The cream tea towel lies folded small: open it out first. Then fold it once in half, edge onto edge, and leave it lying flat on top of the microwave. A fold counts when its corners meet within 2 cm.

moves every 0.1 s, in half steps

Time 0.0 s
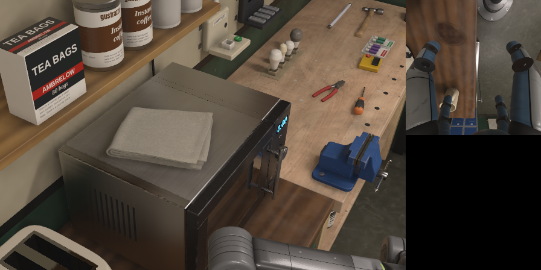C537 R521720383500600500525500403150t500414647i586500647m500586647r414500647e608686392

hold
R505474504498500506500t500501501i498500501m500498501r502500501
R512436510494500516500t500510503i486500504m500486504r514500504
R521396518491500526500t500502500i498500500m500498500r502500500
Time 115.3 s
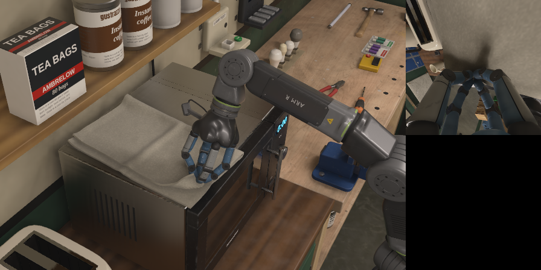C537 R509690465471591470596530498007t500489645i512499646m499512646r490500645e604663444

Rt500501500
hold
Rm501497499
Ri497501499
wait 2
R499488502491500508500t500505498i492501496m501492496r507500497
R497476503480500517500t500509495i486501492m501486492r513500493
R498464506472500526500t500510494i484502490m501483490r515500491
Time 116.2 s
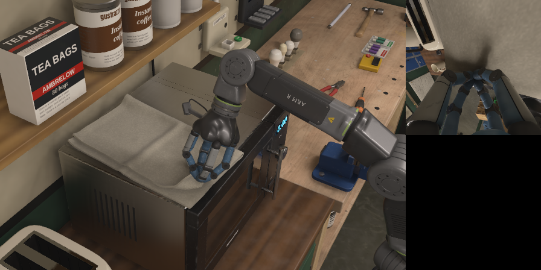C537 R509689465469589467595532497003t500491645i510498645m498510645r492500644e605662445

R498462506468500531500t500509495i484502491
R499470504475500523500
hold
hold
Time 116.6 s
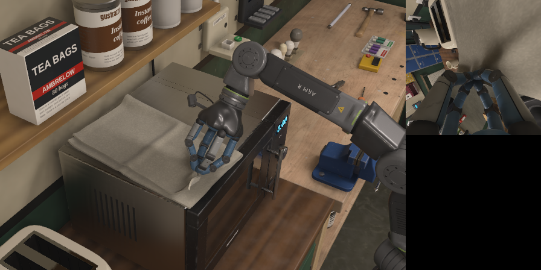C537 R509684465458579456590543492001t500492644i509498645m498509645r493500644e609661448

R500496500497500503500r514500492
hold
hold
hold
Rt500509495
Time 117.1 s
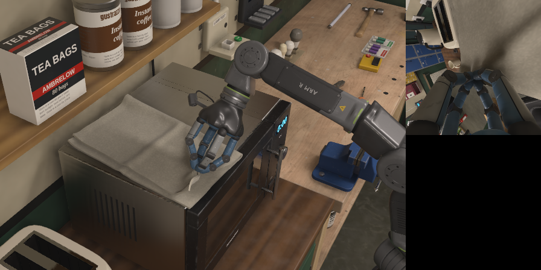C537 R509683465457578455589544492001t500492644i509498645m498509645r493500644e610661448

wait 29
R501500487
R500500479
R501506480
R502514491
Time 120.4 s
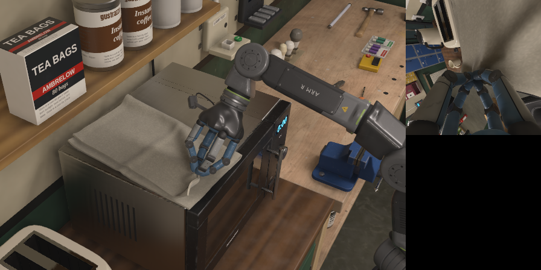C537 R509683463457578455589544492001t500492644i509498645m498509645r493500644e611661448

R503520503
R505522510
R505524512
R505522515
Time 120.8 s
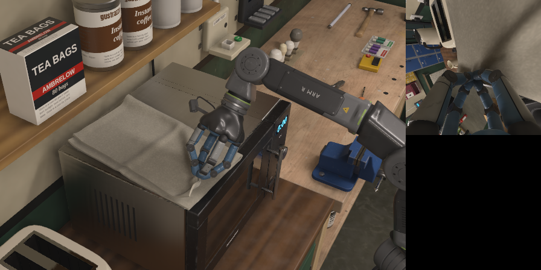C537 R509687464457578455589544492001t500492644i509498645m498509645r493500644e613660448

hold
hold
R500504503
hold
hold
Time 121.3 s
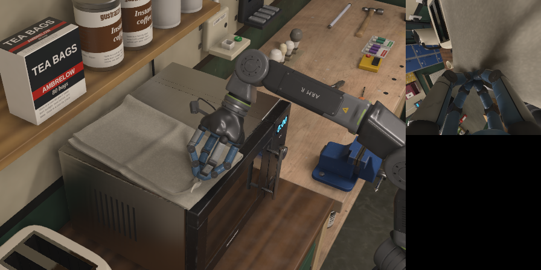C537 R509688465457578455589544492001t500492644i509498645m498509645r493500644e613660449

hold
R500500497504500495500t500508496i486502492m502486492r513500493
R498500496509500492500t500507496i487502493m502487493r511500494
R498500493512500489500t500504498i491502495m502491495r507500496
R497500492513500488500t500498500i499502499m502499499r499500500
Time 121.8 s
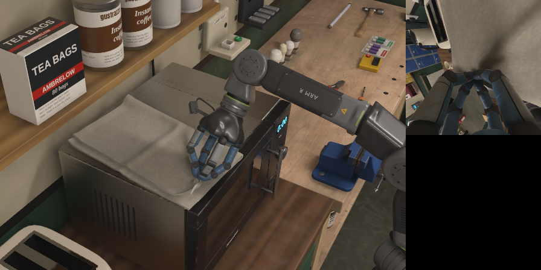C537 R509688465459581458591542493002t500492645i510498645m498510645r493500644e612660448

R499500492511500491500t500492501i507502501m502507501r491500502
R499500492t500495501i505502501m501505501r493500502
R501500493t500492501i509502501m501509501r491500501
R501498493501500498500t500496501i504500501m500505501r495500501
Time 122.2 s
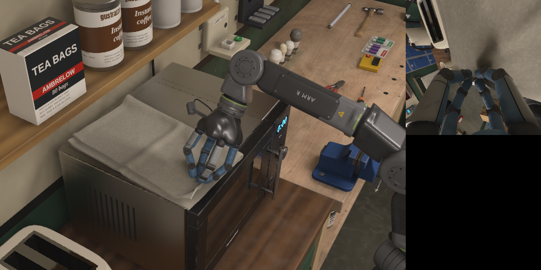C537 R509688464463584461592538495016t500484646i516500646m500516646r485500646e610661447

R501498493t500494500i506500500m500506500r493500500
R501498493t500497500i503500500m500502500r496500500
R501498493t500495500i505500500m500505500r494500500
R501498493t500497500m500503500r497500500
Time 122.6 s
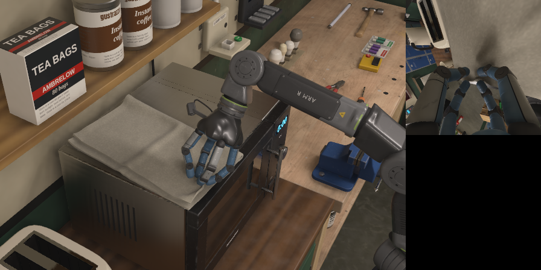C537 R510688463463585461592538495027t500479646i521500646m500521646r479500646e611661447

R501498493t500495500i505500500m500505500r495500500
R501498493t500497500i503500500r497500500
R501498493t500495500i505500500m500505500r495500500
R501498493t500497500i503500500
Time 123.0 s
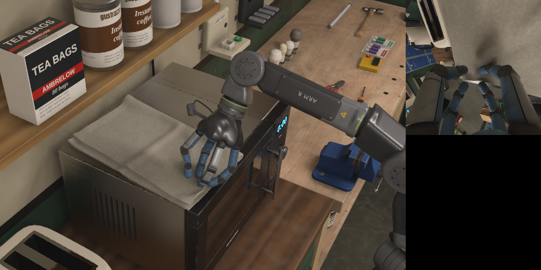C537 R510688462463585461592538495035t500474646i525500646m500525646r475500646e611661447

R501496493t500495500i505500500m500505500r495500500
R501496493t500497500
R501496493t500495500i505500500m500505500r495500500
R501494493t500497500
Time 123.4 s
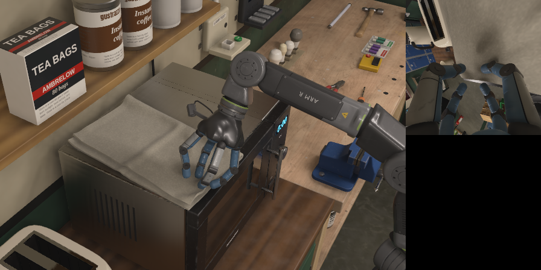C537 R510687461463585461592538495047t500468646i531500646m500531646r469500646e612660447

R501480493501500498500t500497500i504500500m500504500r496500500
R495464496504502495500
R479454509504512495500
R461454524504526495500t500499500
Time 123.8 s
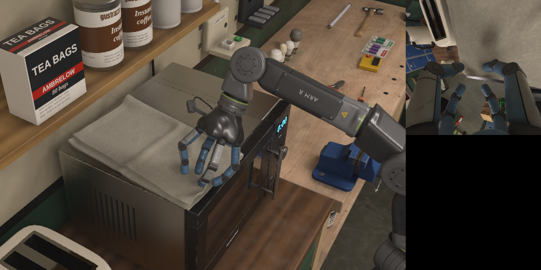C537 R509683460464585463593537494053t500466646i535500646m500535646r465500646e610661446

R440464538503538497500
R429472545501546498500
R424478551500550500500
R422480554500552500500
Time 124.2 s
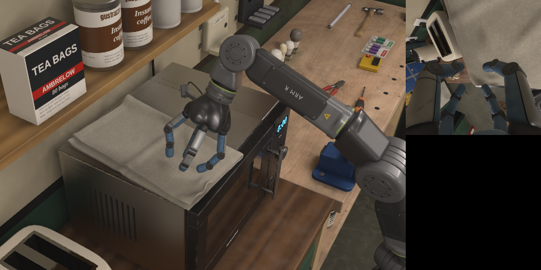C537 R500678466458586472590536476054t500465646i535500646m500535646r465500646e598665445

R420482555500554500500
R423484552500552500500
R440488538500538500500
hold
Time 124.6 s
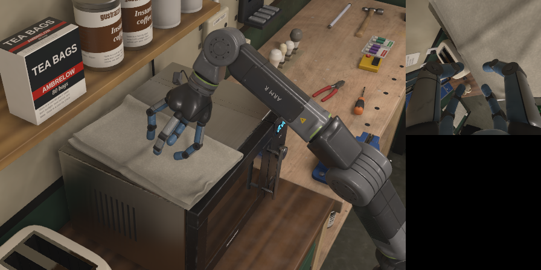C537 R489676475453587484581535453054t500465646i535500646m500535646r465500646e586672449

hold
hold
hold
hold
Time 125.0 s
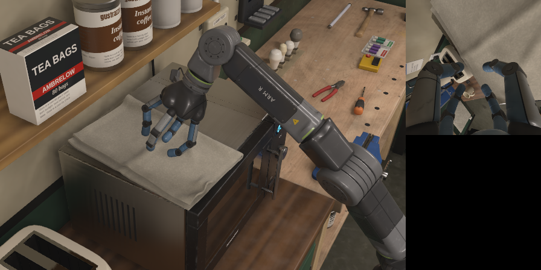C537 R487675476452587486579535450054t500465646i535500646m500535646r465500646e584673451

R475502510499514507500
R450504518498528514500t500504499i494500499m500494499r506500499
R427506526497540521500t500502500i498500500m500498500r502500500
R417508529497544524500t500504499i494500498m500493498r506500498
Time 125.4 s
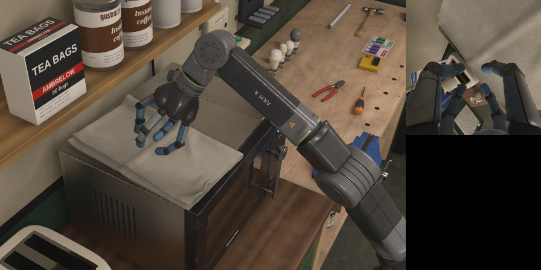C537 R480676478445583491570540440049t500467646i532500646m500532646r468500646e583674450

R413506530497546524500t500511497i485500495m500485495r515500495
R410508531499546526500t500499500i500500501m500500501r500500501
R400514535499544528500t500503500i496500500m500496500r504500500
R392522539502542534500t500495502i506500503m500506503r494500503
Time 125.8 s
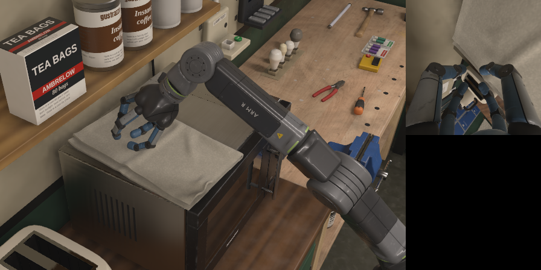C537 R466677484435575505549547426038t500472645i526500645m500526645r474500645e579677448

R380532544503538537500t500499501
R380536544505534536500
R408528536505524528500
hold
